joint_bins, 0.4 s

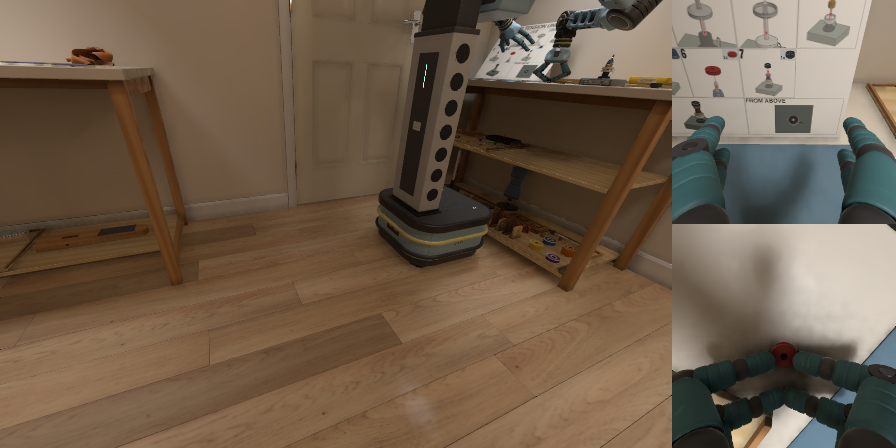R joints 55 24 -73 96 -121 94 126, 437 -55 753, 0 0 -100, -50 87 0, 13, tips 19 -15 108, 19 15 108, -19 6 108, -19 -6 108. L joints 72 69 -87 132 -159 66 -10, 530 223 911, 82 0 -57, 0 -100 0, 112, tips 19 66 131, 19 -66 131, -19 -66 131, -19 66 131. Torso joints 622. Base. Camera -903 -949 775, 35 81 -48, 93 -38 3

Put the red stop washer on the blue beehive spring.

131 129 131 133 132 133 130 23 128 129 128 128 128 128 128 128 128 128 128 128 128 128 128 128 128 128 128 255 128 128 128 128 128 128 128 128 128 128 128 128 128 128 128 128
